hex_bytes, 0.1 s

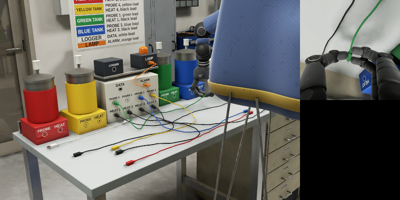R 282 527 1818, 7 99 15, -90 0 44, 6, tips 0 -16 158, 15 12 160, -15 12 160. Base. Camera 575, -1 28 96, 100 3 0

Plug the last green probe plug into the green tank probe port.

8497F17BF7CB80C735FFF800800800800800800800800800800800800
